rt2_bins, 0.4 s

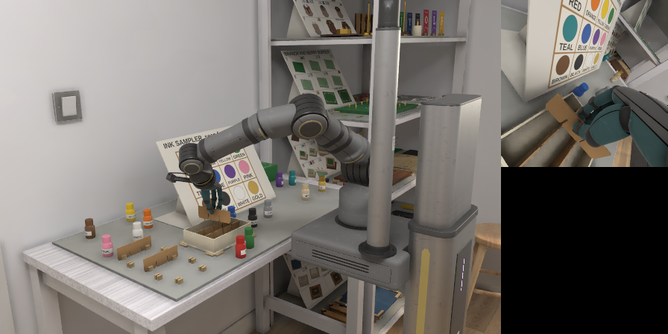R 405 241 99, 2 -5 -100, 22 -97 6, 0, tips 15 37 102, 19 47 103, 4 46 102. Base. Camera -504 1159 559, 62 -74 -25, -77 -64 -2

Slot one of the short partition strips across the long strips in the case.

0 125 109 118 127 127 112 255 128 128 128 128 128 128 128 128 128 128 128 128
